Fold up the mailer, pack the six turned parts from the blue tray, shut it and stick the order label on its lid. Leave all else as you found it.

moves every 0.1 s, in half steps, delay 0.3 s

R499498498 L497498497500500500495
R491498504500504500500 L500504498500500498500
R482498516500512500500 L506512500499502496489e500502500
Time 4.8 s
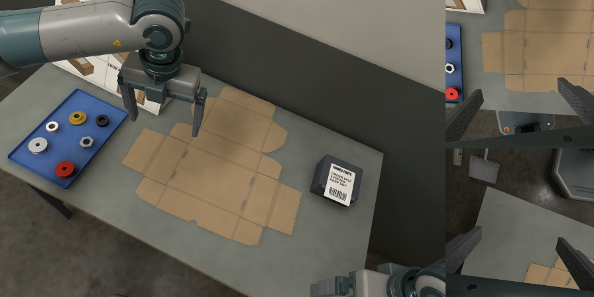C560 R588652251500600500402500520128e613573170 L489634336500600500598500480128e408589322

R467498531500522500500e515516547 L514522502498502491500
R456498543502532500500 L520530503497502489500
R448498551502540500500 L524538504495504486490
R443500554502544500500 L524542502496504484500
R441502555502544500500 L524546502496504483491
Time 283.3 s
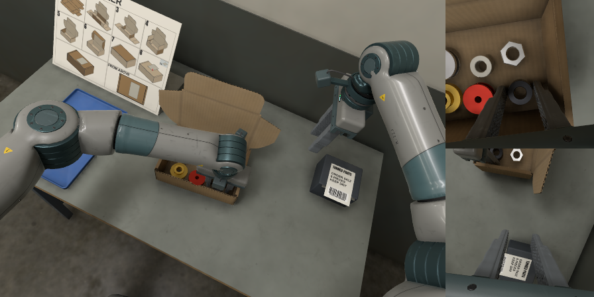C560 R580643338495600501526500596039e600596255 L527698327504599513596500472047e440618314

L490424499502498499503
L487400501500496500496
L485390502500494500500
L480388505500494500500
L462400513500490500500
L441412520500488500497
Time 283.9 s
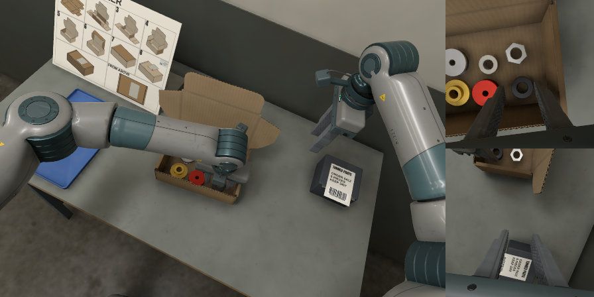C560 R580643338495600501526500596039e600596255 L526686327504599514596500473043e438609315

L429430527500486500507
L431446528500488500500
L449466520
hold
hold
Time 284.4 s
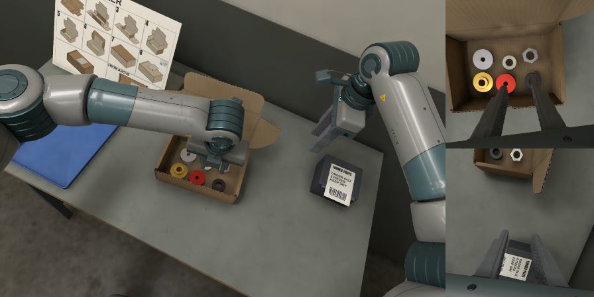C560 R580643338495600501526500596039e600596255 L517669331503599514598500480040e428599319

hold
L496498499
hold
hold
hold
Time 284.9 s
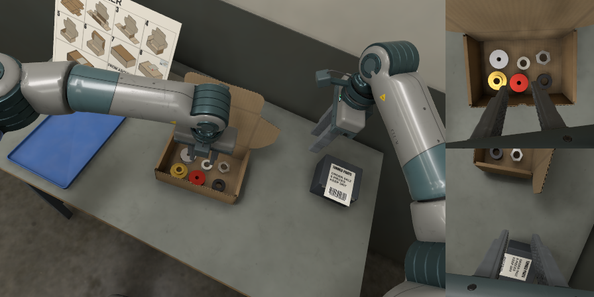C560 R580643338495600501526500596039e600596255 L512666333502599514598500483040e425598320

hold
R494496500 L486492498499492498500
R489494503 L473488501497484495503
R484492506498500500500 L455482507496474493500
R479492509498500500503 L444480510494468490497
R477492511 L437478513492462490500
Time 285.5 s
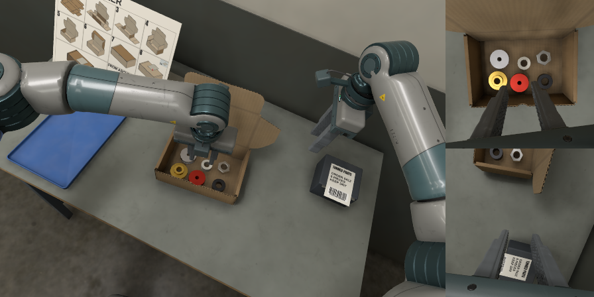C560 R580643338495600501526500596039e599595256 L512666333502599514599500485040e424598320

R476492513498502500495 L434476514490460489496
R476492513 L436474515490458489500
R477492511498502500496 L436474517490458489500
R477492511 L440474518492458490500
R477492511 L441476520492458490500
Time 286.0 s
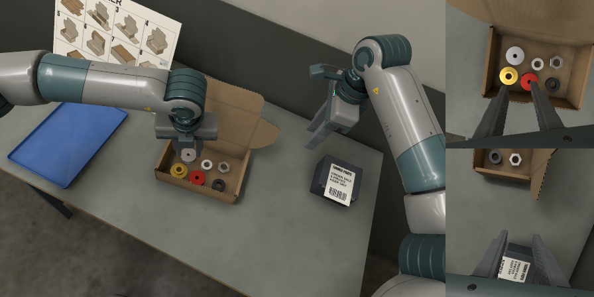C560 R576642340495600500527501596037e597595259 L501662335506599511599493508037e410597323

R477494511500500502500 L445476521492460490500
R477496509 L445476521490460489503
R477496511498500501503 L445474523488460491500
R475496510498500500497 L445470523486460490497
R474496512 L443468529484460492500
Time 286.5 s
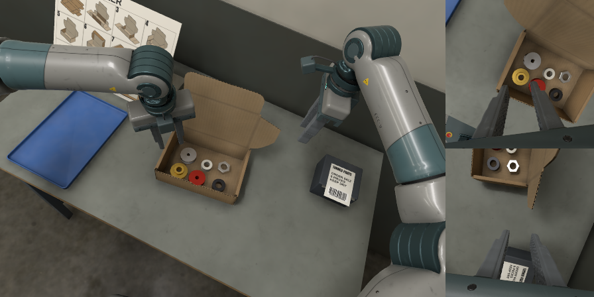C560 R572641343495600499527502596036e594594263 L490657339511599508592487536037e397597324

R477496511498502500500 L442466535484460492500
R477496511 L441464537484460492500
R479498511498500501500 L443464539484460492500
R478498513 L448466542484460492500
R476500513498500501503 L454468544484460492503
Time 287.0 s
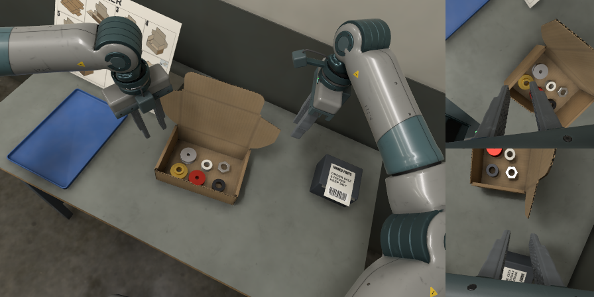C560 R568641345494600498528504596033e591594266 L479652345516599501578487561034e385597323

R474500512 L465472547484460492500
R474502512498500500495 L473478551483460494494
R477502511498500500500 L486484554481462493500
R475502510 L499490560481462493500
R477504509498500501500 L516494568479464493500
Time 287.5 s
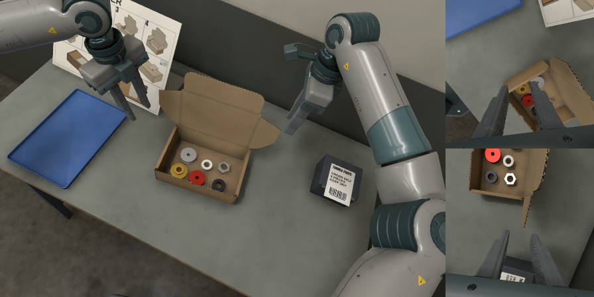C560 R564641348494600496528506596036e587593270 L470646354522597495558491581037e379596322

R479506509 L530496576477466494500
R482506508 L537500573478470497500
R484504506 L537502565482476498500
R489502503 L526502544
L515500522496492499500
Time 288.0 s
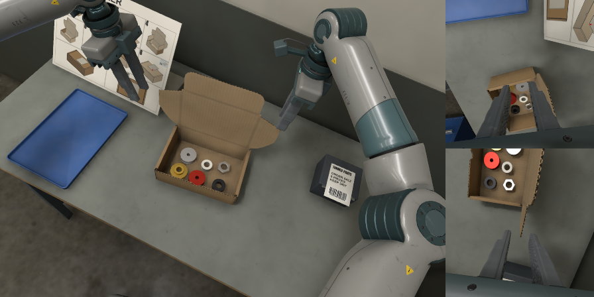C560 R560642350493600494528507596031e583594273 L472644367529595487536502593031e390597323

hold
hold
hold
hold
R499504498500500500503 L501506496500500500503
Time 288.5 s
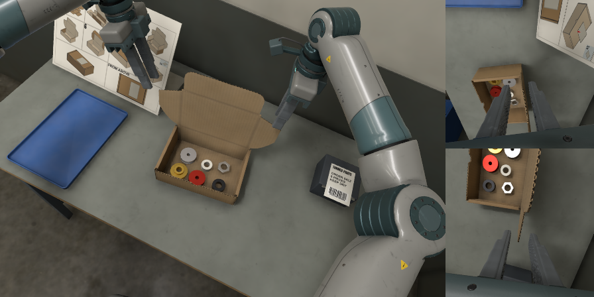C560 R558643351493600494528507596031e583594274 L476644375531594483528508596031e399596324

R497508497500500500496 L505514495500500500496
R495518497 L508526492
R495526497498500500496 L511536490
R495532497 L511542488
R493532496 L513542489502500499496
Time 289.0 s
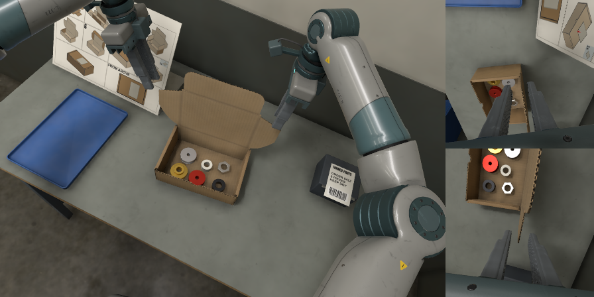C560 R558644351493600494528507596027e583595274 L477647374530594483528508596027e399597324

R493534496 L515542489
R493534494500500500497 L514540493
R495534495 L514534495
R495528497 L511528497
L507518498
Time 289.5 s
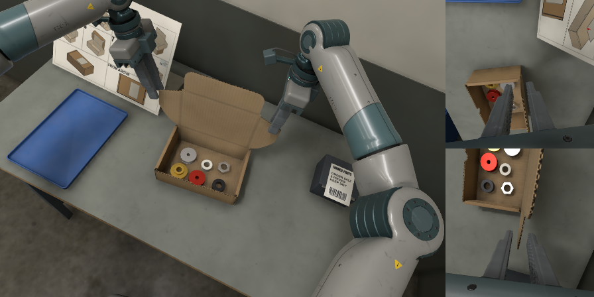C560 R557651351493600493528508596022e583598274 L480655373531594484528507596023e399602324

L502508499500500500503
R497502497
R497500497500500500487 L499498498500500500483
hold
hold
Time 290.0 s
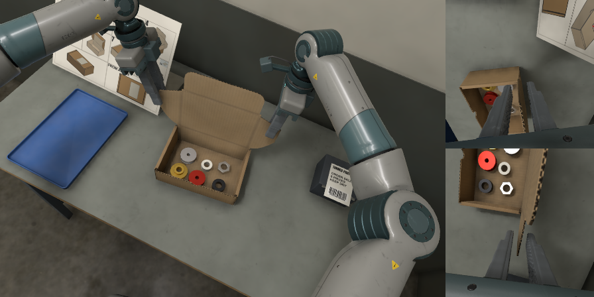C560 R557655351493600493528508596022e584600274 L482659373531594484528508596026e400604324

hold
R499496498502500500491 L497498497500500500491
hold
hold
R499496498500500500500
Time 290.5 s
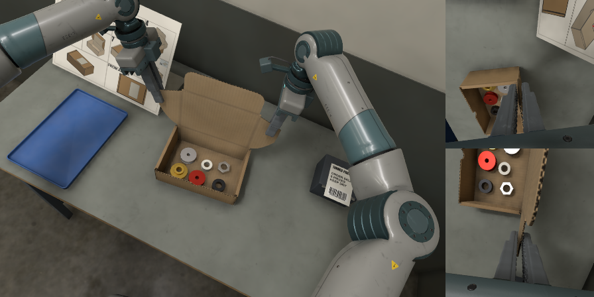C560 R557655351493600493528508596002e584600273 L482659373531594484528508596002e401604324

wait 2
R497498495500508500500 L498498493502492500500
R496498493500516498500 L495498488502484500500
R495498488499528498500 L494498482502472500500
R493498486499536498500 L495498478501464502500
R491498485499544498500 L496498476501458502500
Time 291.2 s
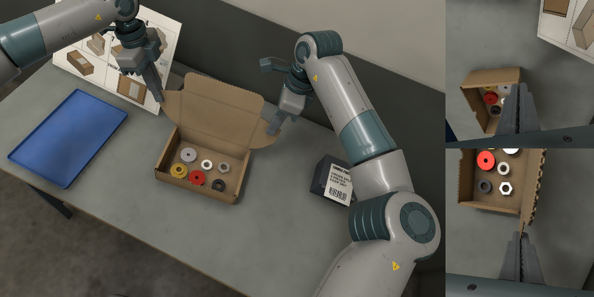C560 R557655351493600494531508595002e584601273 L482659372531594485525508597002e399604324

R491496485499548498500 L496498474501454502500
R489496485497550497500 L499496473501452502500
R487496484497552497500 L499496471501450502500
R486496484497552497500 L501496471501450502500
R486496484497552495500 L503496472501450502500
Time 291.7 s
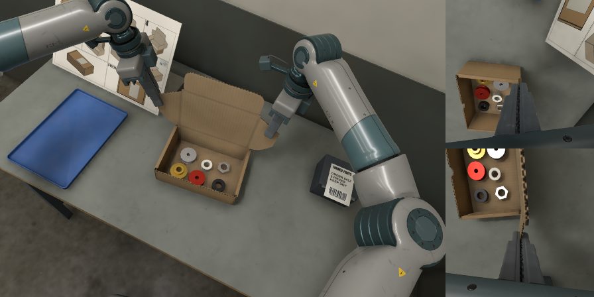C560 R555655348494600496556507583002e587601271 L481659368532595495497507600002e389604324

R485494486497552495500 L505496472501450502500
R485494486497552497500 L507498473501450504500e500480500
R485494488497550497500 L507498473501450504500
R482494489497550497500 L508498475501450504500
R482494491497550495500 L508498475501450504500
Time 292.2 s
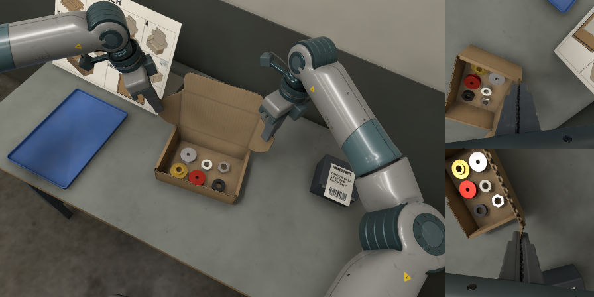C560 R553655346495600497581506558002e588601269 L482658363530595506463505593002e385602323

R480494491497552495500 L510496476501450504500
R479494493497552495500 L512496478501450504500
R481494495497552497500 L514498479501450504500
R480494497497550497500 L515498481501450504500
R480496497497550497500 L517498484501450504500
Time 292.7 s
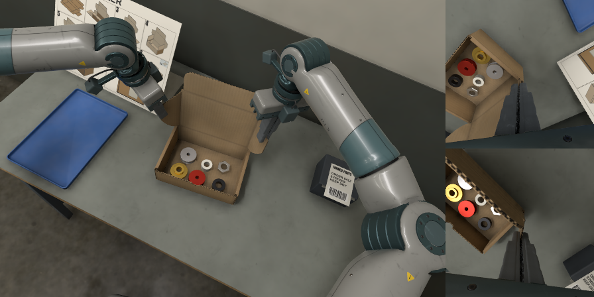C560 R550655344497600498596504527002e588600269 L485658359524596516434504575002e387597323

R480496497497550495500 L516498486501450502500
R480496497499548496500 L516498486501452502500
R480498497501544496500 L514500487503456503500e544486497
R483498496501540496500 L514500487504460501500
R485500494503534497500 L511502488506464500500
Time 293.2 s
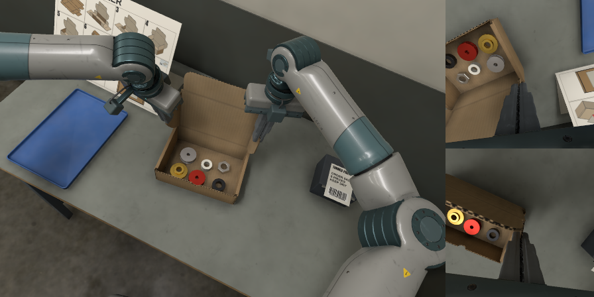C560 R546654344498600498600501493002e587599271 L488658356515596523412502548002e395595324

R487500495505530497500 L507502487508468500500
R489500493507524498500 L505502489509476498500
R491500494505518497500 L502500490507482498500
R493498494502512499500 L501500494504488499500
L499498496
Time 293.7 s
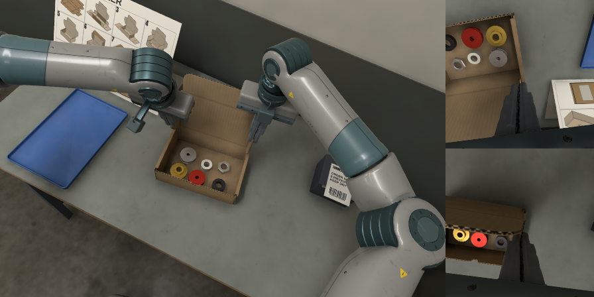C560 R544655344501600501596500470002e587600271 L491658354509595530404500527002e401592323

hold
hold
hold
R495498488505502497500 L497502495504498499500
R493500480512502495500e517496484 L496506493511498497500
R488504474520502493500 L493510488518498494500
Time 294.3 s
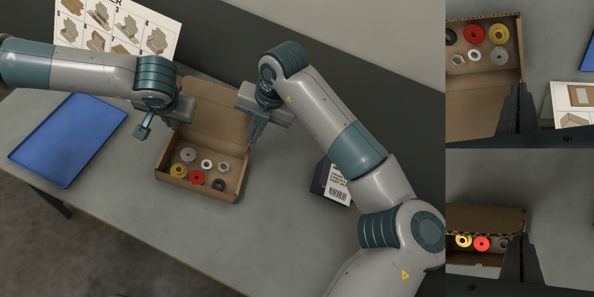C560 R543655343501600503594500466002e587600270 L491659353507595532403500522002e402592323

R488506472525502492500 L491514485524498494500
R488508472529502491500 L490516483527498492500
R490510473529502491500 L488518481527498492500
R490512473529500491500 L491518479529498493500
R490512473531500491500 L491520479529498493500
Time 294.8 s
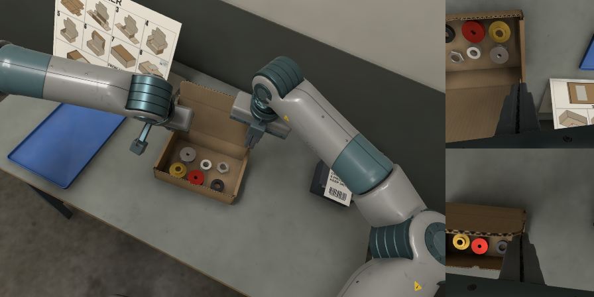C560 R542656339506599515594500465002e593601265 L491661351511589544402501522002e399593323

R492514475531500491500 L492520482529498493500
R492516475531500491500 L492522482529498493500
R491516477531500491500 L494522484529500493500
R493518480532500489500 L491524485531500493500
R493520480532498489500 L493524488531500493500
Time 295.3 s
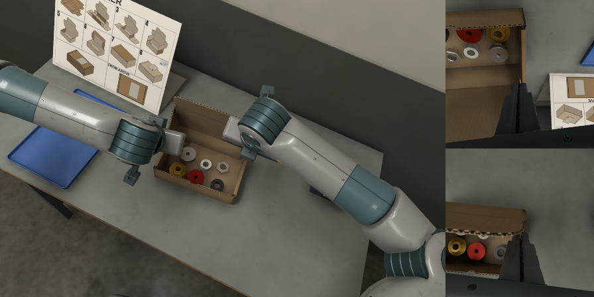C560 R540660335511593535594501466002e598604258 L490665348516578560403503522002e397597324

R493520480532498489500 L493526488531500493500e516536502
R495518480529498491500 L495524488528500495500
R497516481525498492500 L495522488526500496500
R498512485522498493500 L495518488521500497500
R497510489516498494500 L494512492517500498500
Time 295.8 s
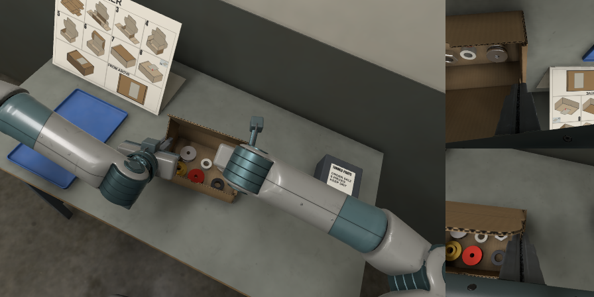C560 R539664331517583553594501467002e601609254 L489669345521563575403504525002e399604324

L493508494
R497500495504498499500
hold
hold
hold
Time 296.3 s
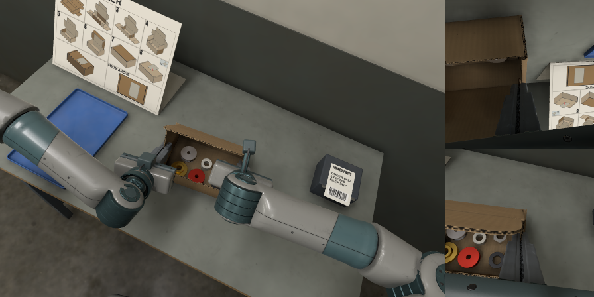C560 R539666329520576562595501469002e602613252 L489672344524554581404503526002e400608324

R498502500
R498508500502500500516
hold
hold
hold
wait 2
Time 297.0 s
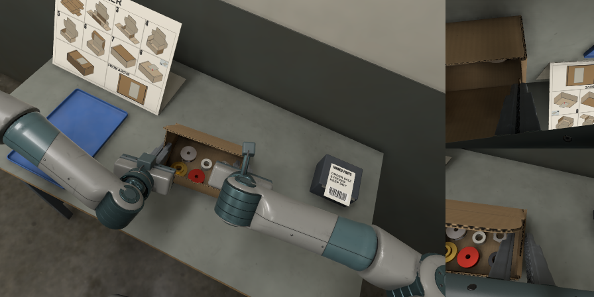C560 R539667329519575563595501469018e603614251 L489672344524553581403503526002e400608324

R497496497
R494484484500500500504
R487468470499500498503
R486448459
R487436455495496497500e504458499
R504436460485488494500
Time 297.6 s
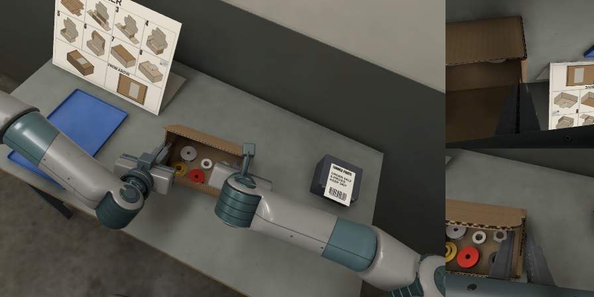C560 R539667328519575563595502469022e603613251 L489672344524553581403503526002e400608324

R523444465478478490505
R543450468472472489500
R553456468468470488508
R552460472468468488500
R545466478468466488500
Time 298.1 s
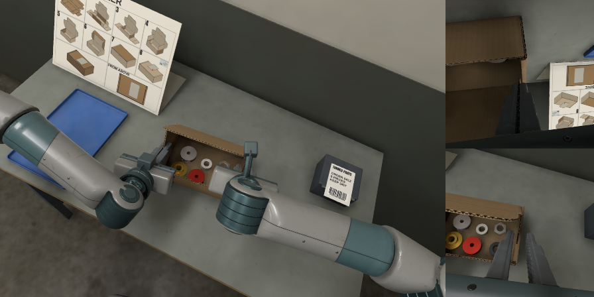C560 R540656321518579558597496476026e606604247 L489672344524554581404503526002e400608324

R533470486472464489500
R520472493476462490505
R511474499477460492500
R507474504477460492500
R507476512477458492500
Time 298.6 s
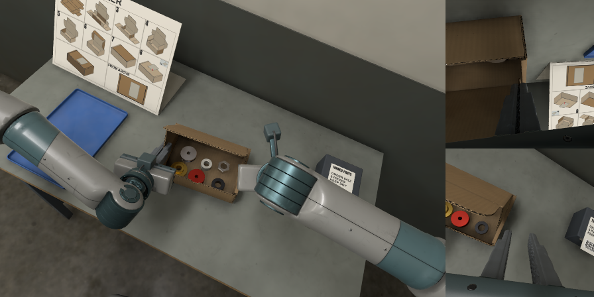C560 R549649317513589544599485501034e610597239 L489672344524554581403503526002e400608324

R508478517479458493505
R509478521479458493500e486480521
R509480523479458493500
R506480524479458493500
R506482524479458493505
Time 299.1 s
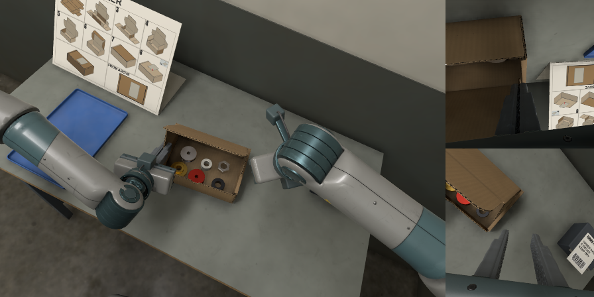C560 R551645318507594533594482530039e609594241 L489672344524554581403503526002e400608324

R506482524479460493500
R506484524479460493504
R502482523481458493500
R497484522481458495505
R480482524482456498500
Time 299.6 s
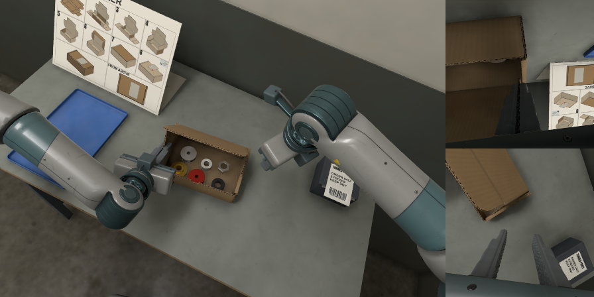C560 R553642323504598521580484558048e605590247 L489672344524553581403503526002e400608324

R462484527484456498505
R442484533485456500500
R430486534485456500504
R422490532485458500500
R416492530487462501500e433488570
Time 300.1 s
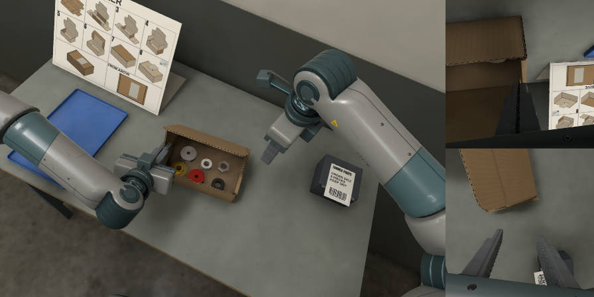C560 R551639329502600509559492580058e598588257 L489672344524553581403503526002e400608324

R410494529492472500500
R405496532496482499500
R395498533500488500500
R391502532
R398504528502494500500
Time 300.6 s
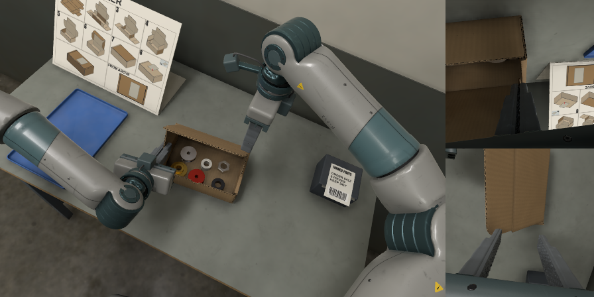C560 R535637335501600500537500593062e585586270 L489672344524553581403503526002e400609324

R414504523
R443502514
R469500507500498500500
R487498501
hold
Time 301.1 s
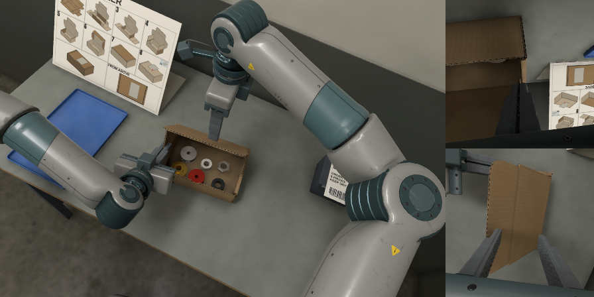C560 R516638341501600500532499595062e572585280 L488672344524554581404503526002e400609324

hold
R496504491501500502500
R494510482
R493516478500498502500
R492516475
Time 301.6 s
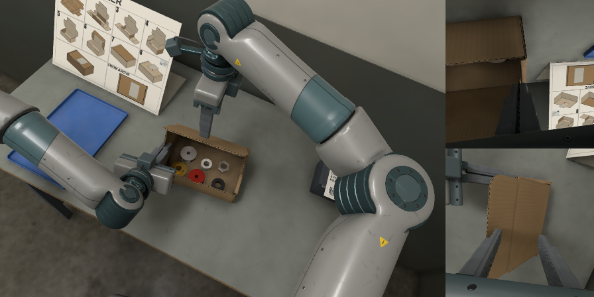C560 R514638341500600500531500595062e571585281 L488672344524554581404503526002e400609324

R491518477
R491522479500500500500
R493524480
R492526482
R494528484
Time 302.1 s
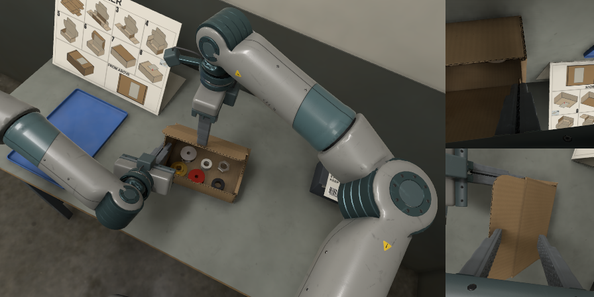C560 R513642338500600500531500595061e574587279 L488672344524553581404503526002e400609324

R493532488
R494534492
R495536495
R497532497
R498530500
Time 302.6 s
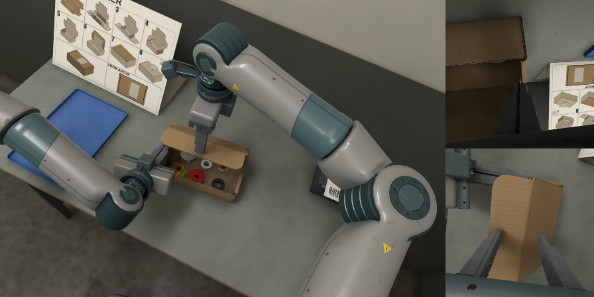C560 R512647335499600500531500595062e575590279 L488672344524553581403503526002e400609324

R497528503
R497528503502500500497
R497524503502500500507
R499520504
R499516504 L499498498
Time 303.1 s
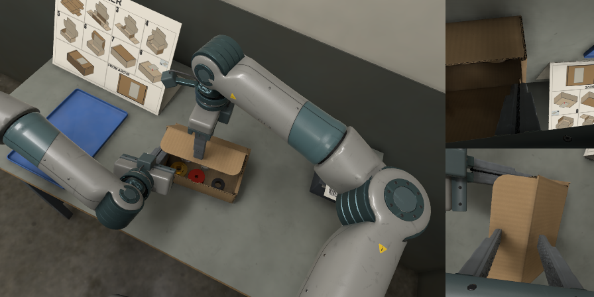C560 R512652335499600500531501595059e576594279 L488672344523553581403503526002e400609324

R500514502
hold
R498506501502500499503
R498504500
R498504500500500498496
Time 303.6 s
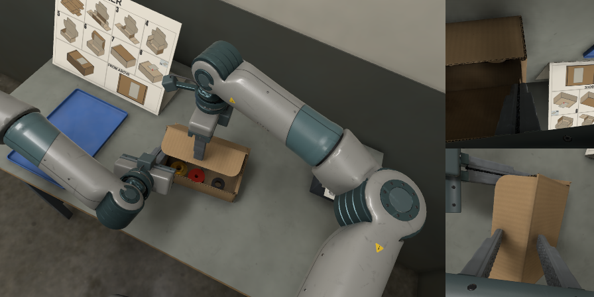C560 R512655335499600500530500595059e576595279 L488672344523553581403503526002e401609324

hold
hold
hold
hold
L499498498500500500515
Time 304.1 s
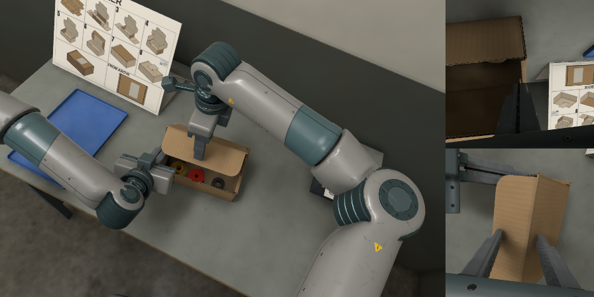C560 R512655336500600500530500595059e575595280 L488672344523553581403503526002e401609324

L499498498500500500512
hold
hold
hold
hold
L496496491
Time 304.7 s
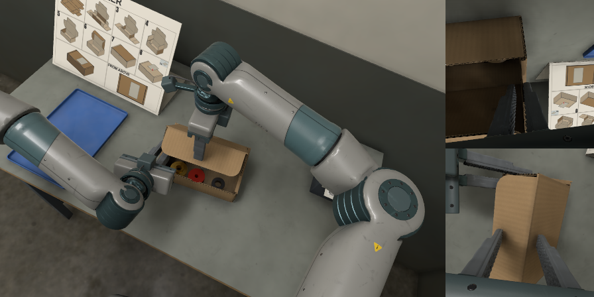C560 R512655335500600500530500595059e575595280 L488672344523553581403503525014e401609324

L493488478
L488480460500500500504e506490500
L485472447e515476500
Re498502501 L483468446500502502500e515464500
L484472459
L475476475496506501500
L463482491493510502500
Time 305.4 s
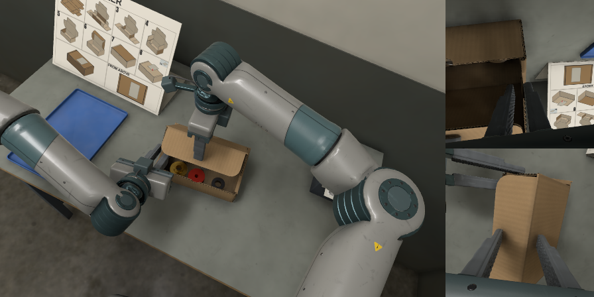C560 R512655335500600500530500595059e575595280 L487669338523553581403503526018e402606324

L446486503493514502503e411466500
L430490509491516504500
L422492513491518504495
L422494513488520505500
L426494514488524507500e360460473
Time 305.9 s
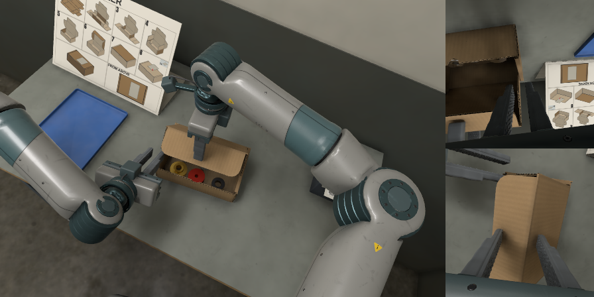C560 R512656335500600500530500595059e575595280 L480665335527556578405502531021e392599324

L433494514485528509500
L440490516488528507500
L451488514488524505500
L464490511491518504500
Le457478481
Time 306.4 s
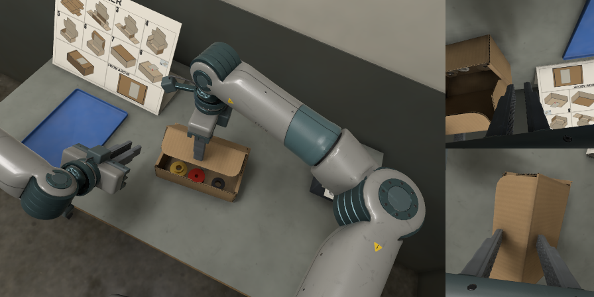C560 R512656335500600500530500595059e575595280 L466664338536563569411501545016e365592319

hold
hold
hold
hold
R499504496506502500496
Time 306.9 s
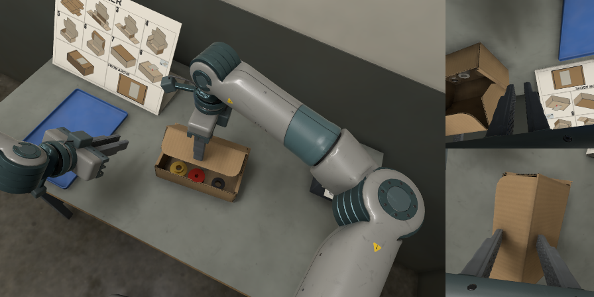C560 R512656335500600500530500595059e575595280 L460663340541567562416502554016e355588314

R498508491509502498500
R501516490513502497500
R500522492516500496508
R502528492518500494500
R502534492518500492500 L500498498
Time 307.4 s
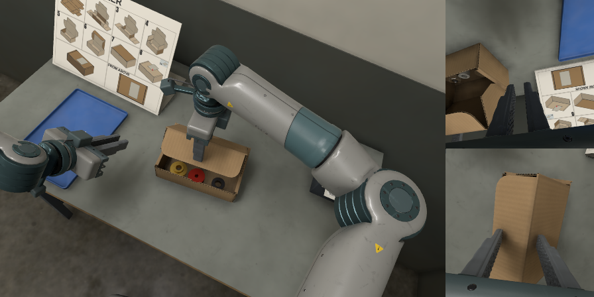C560 R512657335501600503531497595056e577595279 L460663340541567562416502554016e355588314

R502538492520500493500
R500538494523500491500
R499536496522500493500e510514494
R499534498522500493497
R500532498520500493500
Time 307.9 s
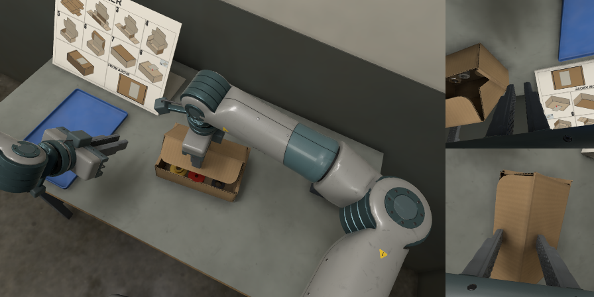C560 R511662333505599515530484594058e580598277 L460663340541567562416502554016e355588314

R501530496518500494500
R500524498518502494500
R500518498516502496500
hold
hold
